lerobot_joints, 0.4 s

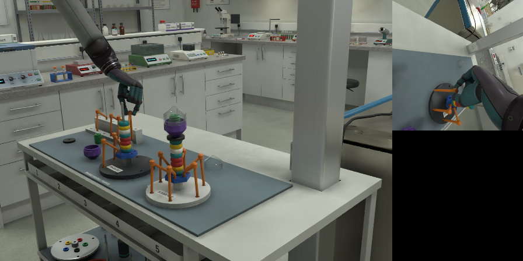R joints 24 53 25 97 94 -53 -80, 556 -156 167, -25 -18 -95, 66 -75 -2, 2, tips 16 34 124, 16 59 126, 6 44 66, -10 42 59, -22 41 53. Torso joints 900. Base. Camera -159 -1251 486, 64 71 -29, 73 -68 -3
{"j1.pos": 24.1, "j2.pos": 52.7, "j3.pos": 25.3, "j4.pos": 96.6, "j5.pos": 94.3, "j6.pos": -53.0, "j7.pos": -79.7, "grip.pos": 3, "thumb_x.pos": 15.5, "thumb_y.pos": 34.0, "thumb_z.pos": 124.5, "index_x.pos": 16.2, "index_y.pos": 58.9, "index_z.pos": 125.6, "middle_x.pos": 6.4, "middle_y.pos": 44.0, "middle_z.pos": 66.1, "ring_x.pos": -9.9, "ring_y.pos": 41.8, "ring_z.pos": 58.5, "little_x.pos": -21.8, "little_y.pos": 40.6, "little_z.pos": 53.3, "t1.pos": 899.9, "forward.pos": 0.0, "left.pos": 0.0, "turn_left.pos": 0.0}

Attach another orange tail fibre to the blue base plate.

{"j1.pos": 25.5, "j2.pos": 58.3, "j3.pos": 21.7, "j4.pos": 93.4, "j5.pos": 94.8, "j6.pos": -54.0, "j7.pos": -73.1, "grip.pos": 0, "thumb_x.pos": 16.6, "thumb_y.pos": 39.3, "thumb_z.pos": 123.2, "index_x.pos": 16.8, "index_y.pos": 54.2, "index_z.pos": 124.2, "middle_x.pos": 6.4, "middle_y.pos": 44.0, "middle_z.pos": 65.7, "ring_x.pos": -9.9, "ring_y.pos": 41.8, "ring_z.pos": 58.4, "little_x.pos": -21.3, "little_y.pos": 40.8, "little_z.pos": 53.0, "t1.pos": 900.0, "forward.pos": 0.0, "left.pos": -0.1, "turn_left.pos": 0.0}
